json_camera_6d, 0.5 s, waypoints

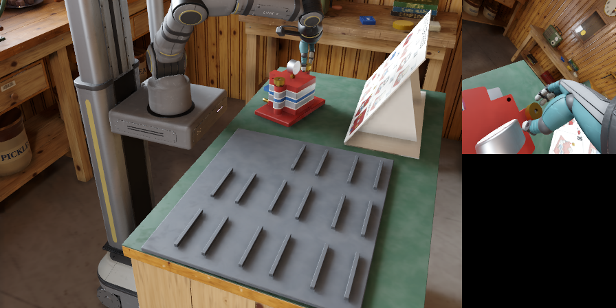R 224 -270 1376, 0 84 54, 30 -52 80, 45, tips 13 10 105, 18 67 105, 3 68 105. Base. Camera 657, -1 -84 -55
{"arm": {"position": [0.224, -0.270, 1.376], "rotation": [-0.954, -0.162, 0.252, 0.299, -0.519, 0.801], "gripper": 0.045, "thumb": [0.013, 0.010, 0.105], "index": [0.018, 0.067, 0.105], "middle": [0.003, 0.068, 0.105]}, "base": [0.000, 0.000, 0.000]}

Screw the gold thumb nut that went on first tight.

{"arm": {"position": [0.225, -0.269, 1.376], "rotation": [-0.347, -0.512, 0.786, 0.938, -0.194, 0.288], "gripper": 0.045, "thumb": [0.013, 0.010, 0.105], "index": [0.018, 0.067, 0.105], "middle": [0.003, 0.068, 0.105]}, "base": [0.000, 0.000, 0.000]}
